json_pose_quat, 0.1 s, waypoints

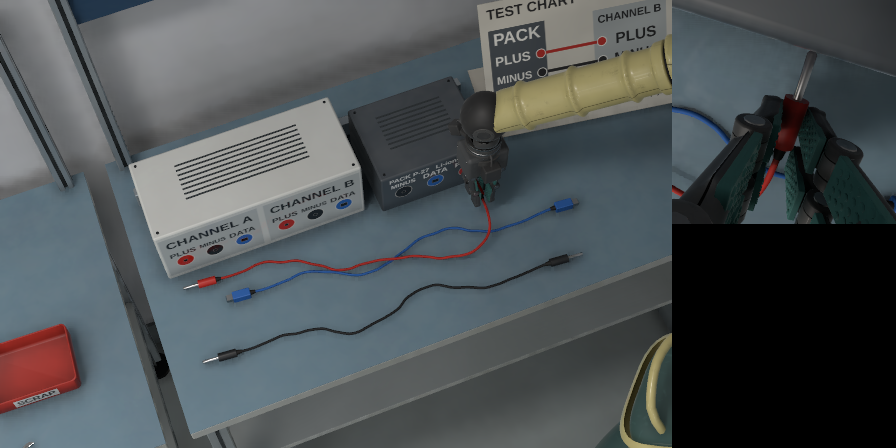R 695 -279 64, 0 0 -100, -40 -92 0, 15. Camera -40 609 1850, 42 -31 -85, -68 -73 -7
{"arm": {"position": [0.695, -0.279, 0.064], "rotation": [0.001, 0.979, -0.202, 0.002], "gripper": 0.015}}

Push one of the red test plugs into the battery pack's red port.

{"arm": {"position": [0.700, -0.280, 0.064], "rotation": [0.000, 0.978, -0.206, 0.003], "gripper": 0.000}}
